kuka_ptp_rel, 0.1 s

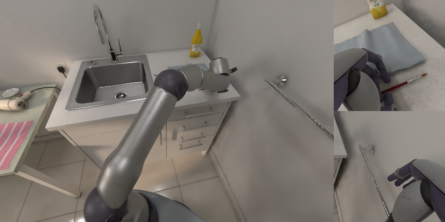R joints -37 -5 97 -44 75 49, 395 -242 1225, 0 0 -100, 98 -20 0, 106, tips 16 -12 136, 28 115 137, 6 116 138, -18 116 134. L joints -19 56 71 -64 47 106, 731 99 909, 15 -22 -97, -72 -70 5, 1, tips 17 -35 112, 25 -68 114, 5 -36 99, -11 -30 88. Head 27 49. Camera 40 35 1442, 59 30 -75, 45 -89 0

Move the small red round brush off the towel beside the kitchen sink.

L: PTP_REL {A1 0.08, A2 0.05, A3 0.20, A4 -0.24, A5 -0.17, A6 0.28}
L: GRIP(1.0)
